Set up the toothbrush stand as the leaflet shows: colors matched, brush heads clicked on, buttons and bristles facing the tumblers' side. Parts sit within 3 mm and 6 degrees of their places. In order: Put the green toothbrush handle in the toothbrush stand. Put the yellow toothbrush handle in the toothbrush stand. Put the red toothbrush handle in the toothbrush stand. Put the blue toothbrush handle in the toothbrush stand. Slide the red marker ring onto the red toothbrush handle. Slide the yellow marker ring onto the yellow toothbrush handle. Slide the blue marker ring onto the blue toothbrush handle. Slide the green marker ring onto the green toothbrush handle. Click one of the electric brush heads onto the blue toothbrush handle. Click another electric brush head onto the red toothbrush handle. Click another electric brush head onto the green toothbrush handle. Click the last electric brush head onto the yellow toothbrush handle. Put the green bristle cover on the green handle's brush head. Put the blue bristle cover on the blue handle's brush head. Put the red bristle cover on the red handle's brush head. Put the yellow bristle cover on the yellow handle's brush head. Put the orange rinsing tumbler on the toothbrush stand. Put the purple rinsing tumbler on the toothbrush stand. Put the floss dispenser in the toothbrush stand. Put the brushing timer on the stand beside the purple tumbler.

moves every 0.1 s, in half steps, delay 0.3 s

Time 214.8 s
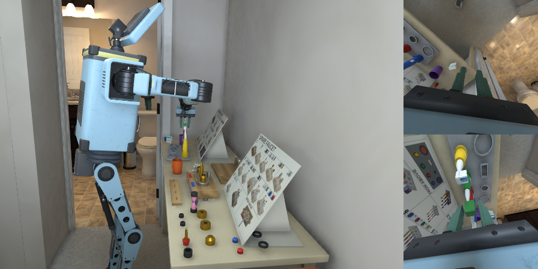C513 R481585663495594535401500487033e505524571 L414572729507600506435500576024e334516731

R519470451497512501500 L556584548505474496500
R525482434498516499500 L557582546505472496500
R530496416498518499500 L555586545506472497500
R534498405497520501500 L554588544506472497500
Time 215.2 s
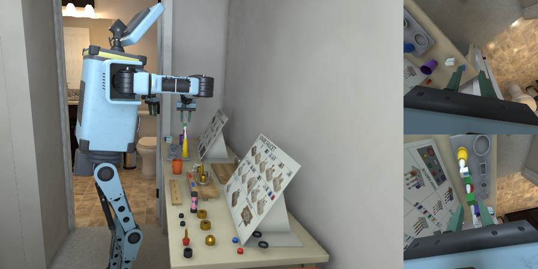C513 R483575659496594535400499490033e508518565 L424586736507599509424500565037e346519735

R536498397497522501500 L552586543505474496500
R537498395497522501500 L548582538504476497500e571528503
R537500395497522501500 L533568527504484497500
R537500395496522500500 L519550515504492497500
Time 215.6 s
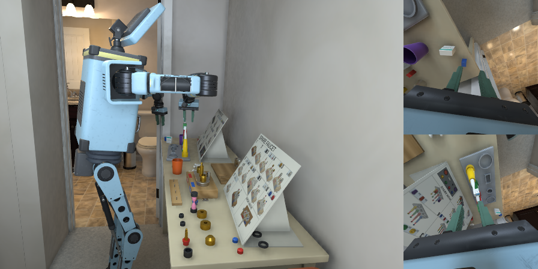C513 R488573643501594534400500503033e510517551 L434603745507599513413500550037e357524737

R535500394496522500500 L506530505
R537498395497522501500e472492395
R537498395497522501500
R537500395496522503500
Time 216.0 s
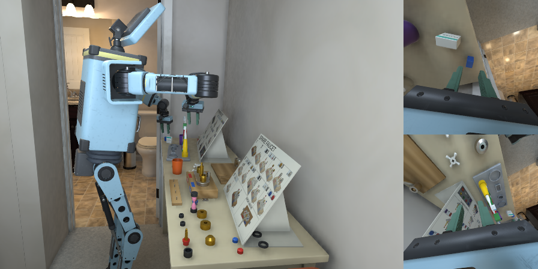C513 R497573618507595531402500521033e508516522 L442618751506599516408500539037e369530737

R537500395496522503500
R539500396497522501500
R538498393496522500500
R538498393496522500500
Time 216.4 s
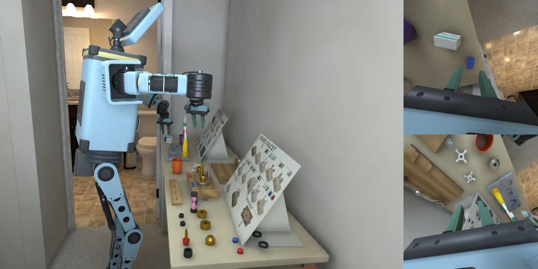C513 R504573598510595529406500535033e501515505 L442619751507598516408500539037e369530737

R537498395497522501500
R537500395497522501500
R535500394496522503500
R533498398496522503500
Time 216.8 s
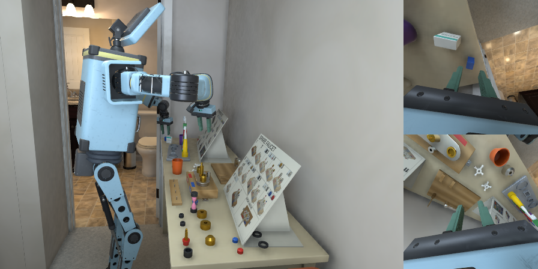C513 R513572572515596524414500552033e484516482 L442619751507598516408500539037e369530737

R528498417497518501500
R519500442500512500500
R510500469500506500500
hold
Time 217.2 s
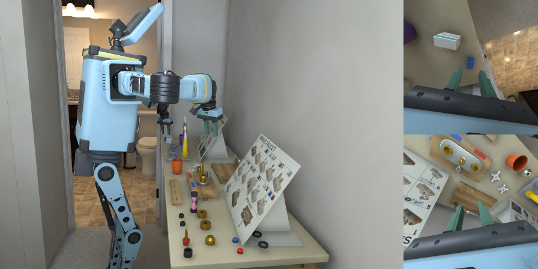C513 R520572550517597520424500565033e471517472 L442619751507598516408500539037e369530737

hold
hold
L504516497500498500500
L506532497500496500500
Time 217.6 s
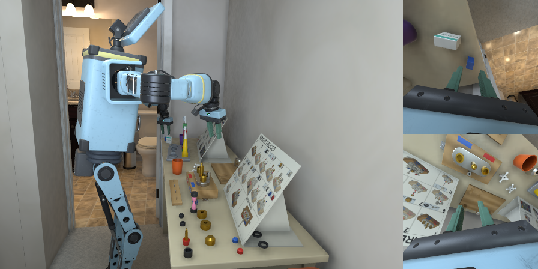C513 R522572544517596520426500568033e468517470 L442619751507598516408500539037e369530737

L504538497
L500536500
L500530500
L500524500
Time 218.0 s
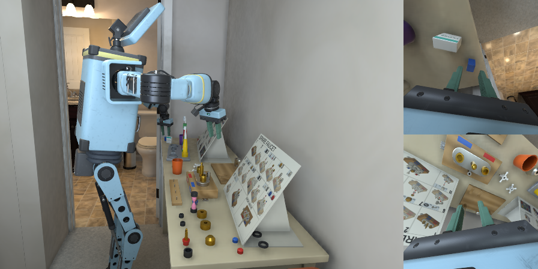C513 R522572544518597519426500568033e468517471 L443622751507598516407500538037e371532737

L500514500
hold
hold
L500500500500500500463
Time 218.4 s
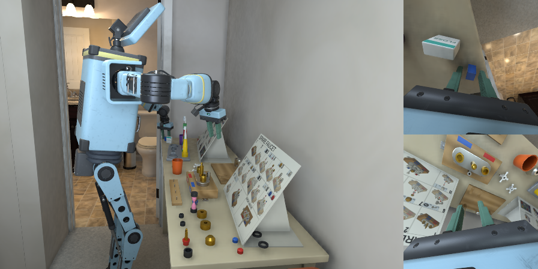C513 R522572544518597519426500568033e468517471 L443629750507598516407500537037e373535736

hold
L500500500
hold
hold
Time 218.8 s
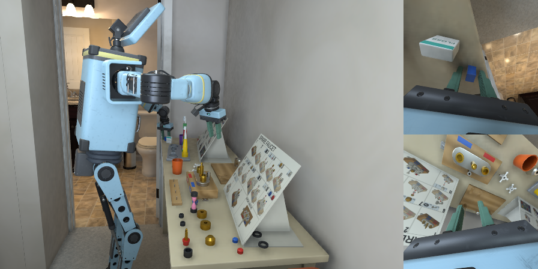C513 R522572544518597519426500568033e468517471 L443629751507598516407500537022e373535736

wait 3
L501480498
L502462496500502500500
L506452492500508500500
L510450485499516502500
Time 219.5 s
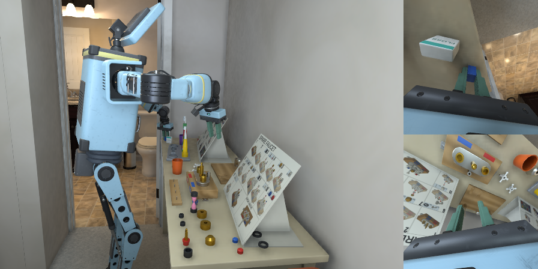C513 R522572544518597519426500568033e468517471 L443629751507598516407500537017e373535736

L517434475500524500500
L524414467500532500500e493466505
L526404464500536500500e495462506
L527404462499536502500
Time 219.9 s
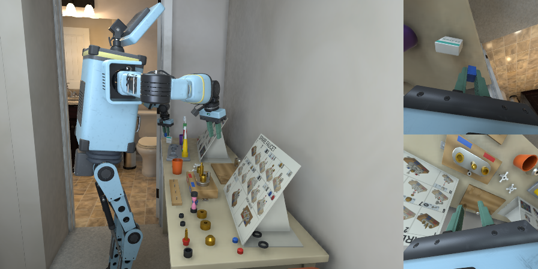C513 R522572544518597519426500568033e468517471 L444618748508598515411500545017e370530737

L528410460499536502500
L532410460500536500500
L536422453500536500500
L540432444500536500500
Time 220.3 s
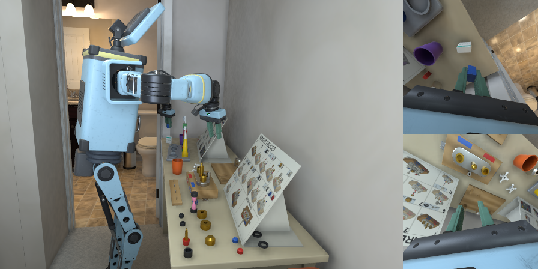C513 R522572544517597519426500568033e468517471 L450598740511598513425500567017e369523738

L547444437500536500500
L552452428499536502500e556480496
L555460421499536502500
L559466418500536500500
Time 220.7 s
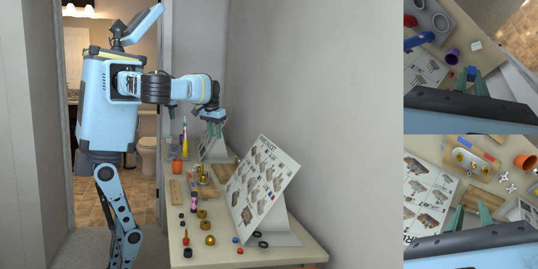C513 R522572544518597519426500568033e468517471 L458582729515598510446500584017e375520738

L559472418500536500500
L557470421498534499500
L546476434498530499500e558486483
L533486450500524500500
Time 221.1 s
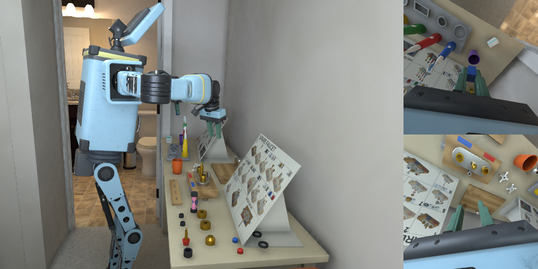C513 R522572544518597519426500568033e468517471 L468574714516599506468499595017e386517737

R500500500 L521498468500514500500
L514508482
hold
L501506498
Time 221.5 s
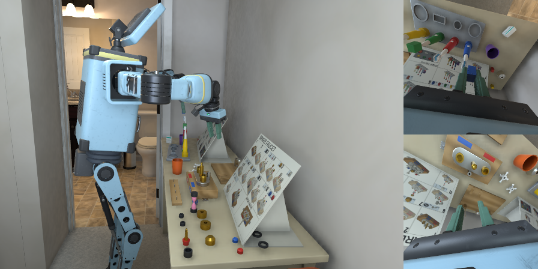C513 R522572544517597519426500568033e468517471 L478569699517599502491500600017e401515733

hold
hold
hold
hold
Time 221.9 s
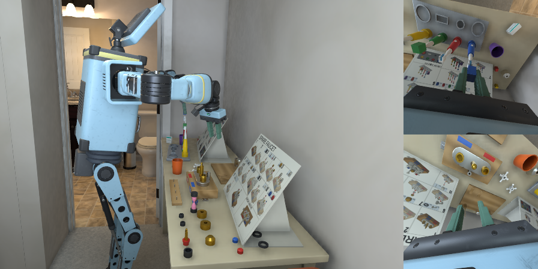C513 R522572544518597519426500568033e468517471 L480571698517599501492500600017e402516732

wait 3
L501502498501502498500
L502506496
L502510496
L504510497
L504510497
L501512498
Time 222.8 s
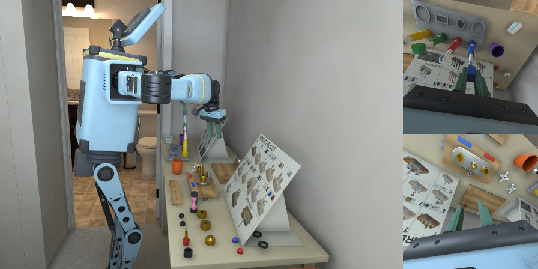C513 R522572544518597519426500568033e468517471 L480572697518598502492500600017e402517732

L500512500
L499512502
L499512502
L500512500
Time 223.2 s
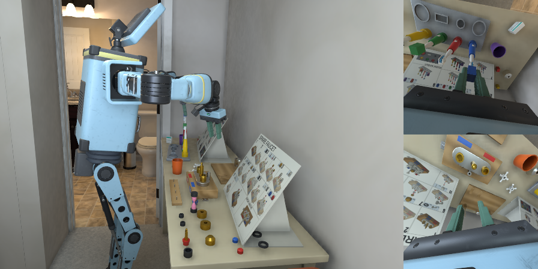C513 R522572544518597519426500568033e468517471 L480574697518598502492500600017e402518732

L500510500
L500510500
L500512500
L500512500
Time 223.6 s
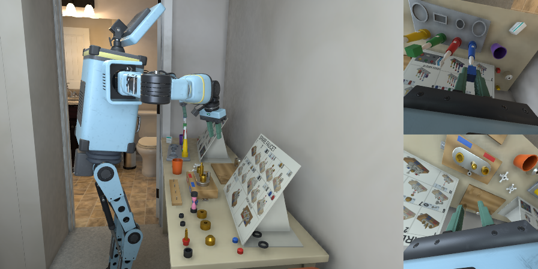C513 R522572544518597519426500568033e468517471 L480576697518598502492500600017e402519732

L500512500
L500510500
L500506500
hold
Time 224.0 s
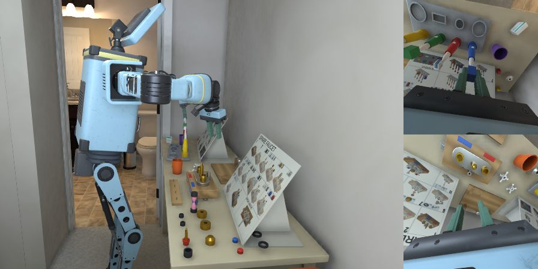C513 R522572544518597519426500568033e468517471 L480579697518598502492500600017e402520732

hold
L500502500500500500515
L500502500500500500514
hold
hold
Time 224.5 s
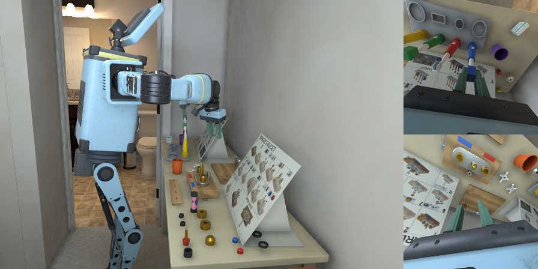C513 R522572544518597519426500568033e468517471 L480580697518598502492500600017e402520732

hold
hold
L500486500
L500470500
L500452500
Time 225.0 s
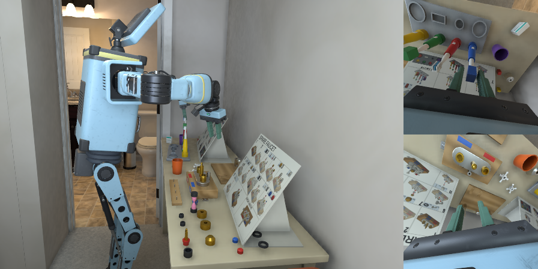C513 R522572544518597519426500568033e468517471 L480580697518598502492500600031e402521732

L501446498
L503452499e501472498
L500468500
L500482500
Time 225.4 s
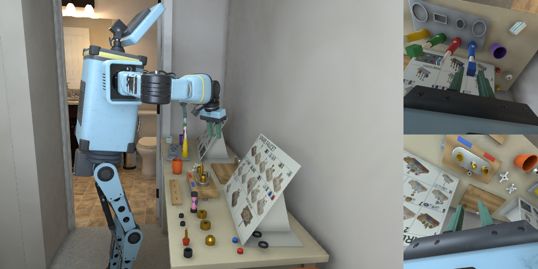C513 R522572544518597519426500568033e468517471 L480574697518598502492500600031e402518732

hold
hold
hold
B502500496
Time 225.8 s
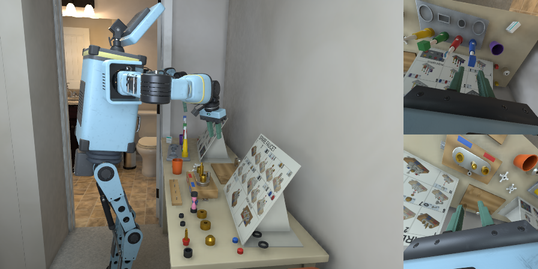C513 R522572544517597519426500568033e468517471 L480567697518598502492500600031e402514732

B506500484
B513499467
B519499451
B524498440
B527498433
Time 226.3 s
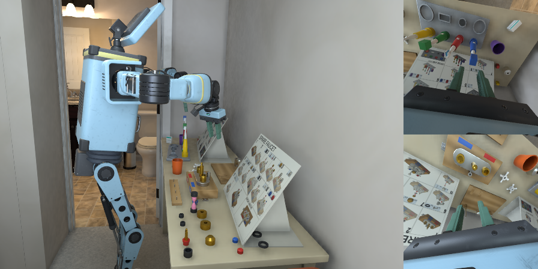C513 R521572541518596519428500570033e464517468 L484566695518598501495500600031e411514732

B527498432
B525499437
B521499446
B516499459
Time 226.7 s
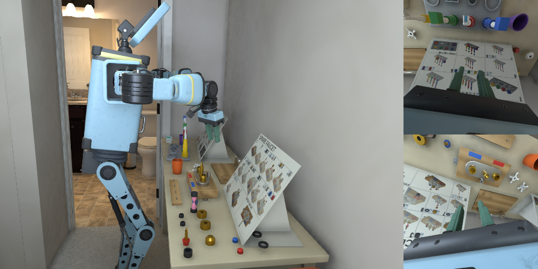C513 R520572526521597516440500580033e453517463 L507567683518598498511500599031e437514732

B509499476
hold
hold
hold
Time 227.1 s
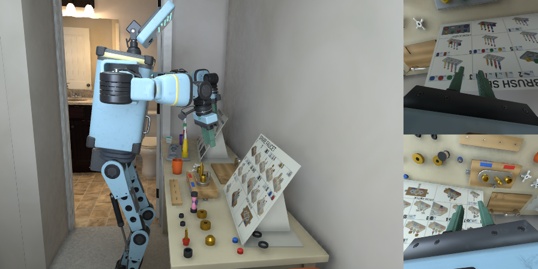C513 R515572510523597512454500589033e439517459 L529567668517598495527500596031e467514727

hold
hold
hold
hold
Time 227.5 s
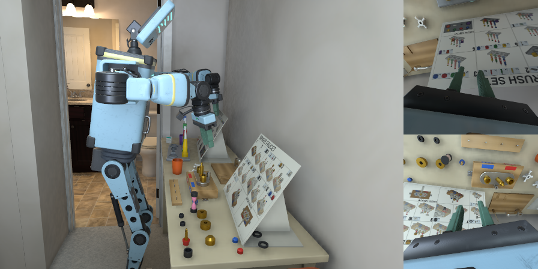C513 R514572509523596512455500590033e437517459 L529566666517598495528500596031e469514727

hold
L493508521500506498503
L486518547500514498500
L480530570498522498500
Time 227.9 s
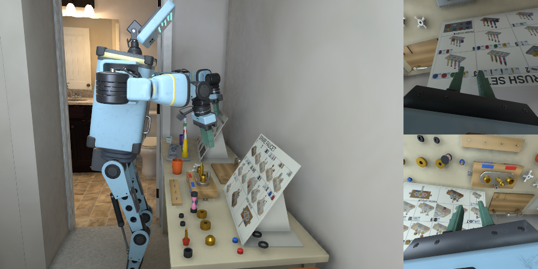C513 R514572509523597512455500590033e437517459 L530566666517598495529500596031e469514727

L474538584496528496500
L471540591496530496500
L469540591498530496500
L471540591498530496500
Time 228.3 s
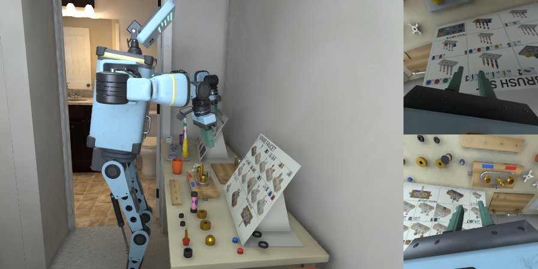C513 R514572509523597512455500590033e437517459 L527571677518598492540500592034e458518736

L473540591496530496500e430504532
L473538591496530496500
L471538591498530496500
L471538591498530498500
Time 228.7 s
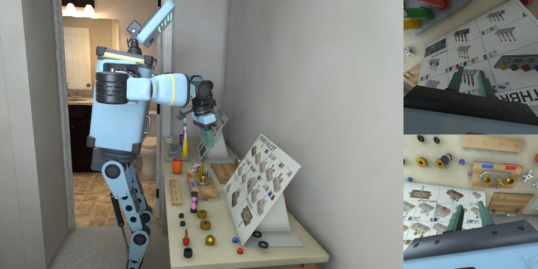C513 R514572509523597512455500590033e437517459 L520580697519597486560500580034e442520744

L471538591496530498500
L469540591496530498500
L469540589496532496500
L473538575496534496500
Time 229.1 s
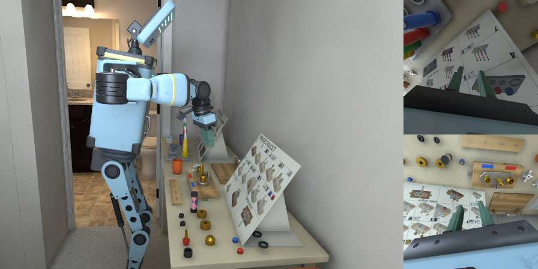C513 R514572509523597512455500590033e437517459 L514588716517596480576500565034e431522748

L476536564496534498500
L482542554496528498500
L486554549496522500500
L488570537498522500500
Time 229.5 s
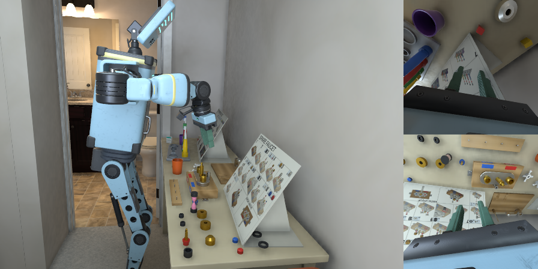C513 R514572509523597512455500590033e437517459 L508596734514595473589500545034e426524749

L491580523498524498500e534526488
L495572509498518498500e532524488
L500550502
L498530500
